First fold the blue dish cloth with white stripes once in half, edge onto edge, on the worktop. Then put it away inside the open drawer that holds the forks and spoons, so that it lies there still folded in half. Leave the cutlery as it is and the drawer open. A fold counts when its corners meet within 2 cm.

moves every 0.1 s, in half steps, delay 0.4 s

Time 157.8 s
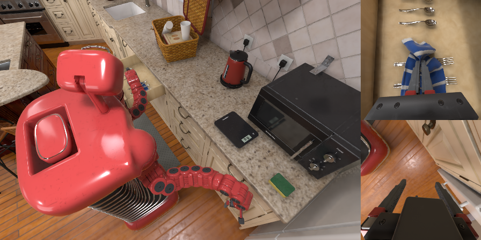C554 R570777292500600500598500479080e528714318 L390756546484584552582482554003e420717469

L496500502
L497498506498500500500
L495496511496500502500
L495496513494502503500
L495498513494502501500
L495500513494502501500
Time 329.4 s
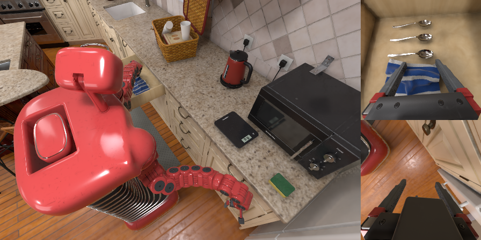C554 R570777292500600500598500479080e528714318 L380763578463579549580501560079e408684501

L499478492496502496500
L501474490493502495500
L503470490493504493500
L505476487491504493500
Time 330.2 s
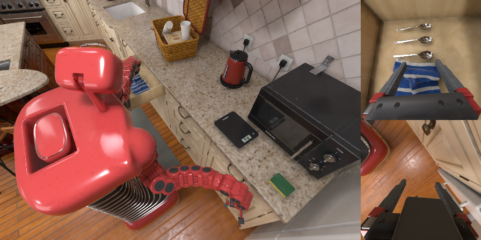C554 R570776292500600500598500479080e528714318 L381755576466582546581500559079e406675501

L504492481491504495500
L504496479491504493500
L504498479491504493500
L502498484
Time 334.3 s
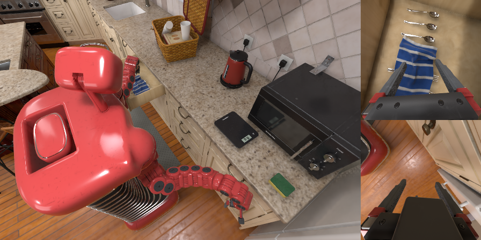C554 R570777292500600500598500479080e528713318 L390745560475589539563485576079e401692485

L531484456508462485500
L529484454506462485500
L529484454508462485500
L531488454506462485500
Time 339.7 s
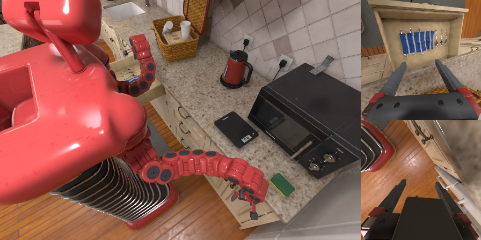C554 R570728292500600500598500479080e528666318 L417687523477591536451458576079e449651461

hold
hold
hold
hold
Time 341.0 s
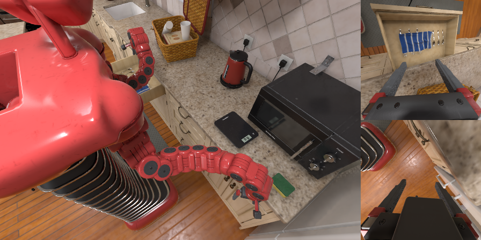C554 R570719292500600500598500479080e528656318 L417678523477591536451458576079e449641461

done
